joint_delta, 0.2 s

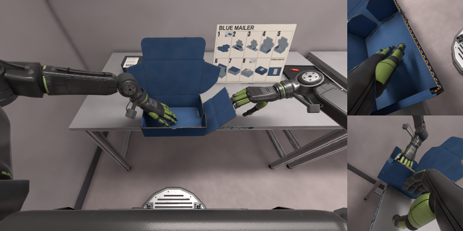R joints 57 69 -58 88 138 -75 -81, 432 -274 909, 1 41 -91, 2 91 41, 59, tips 15 11 125, 21 85 125, 4 85 125, -13 85 121, -27 87 110. L joints 102 36 -118 105 104 -45 -23, 427 92 832, -2 22 -97, -12 97 22, 30, tips 55 -104 74, 27 -144 97, 4 -154 99, -17 -144 98, -40 -122 85. Torso joints 352. Base. Head 0 52. Camera 96 -1 1314, 61 0 -79, 0 -100 0

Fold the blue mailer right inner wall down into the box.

R514491503512493506528477t501510498i500494500m500496500r500499500l500500500 L502479490490497481510498i500501500m501505505r500500500 B500500500
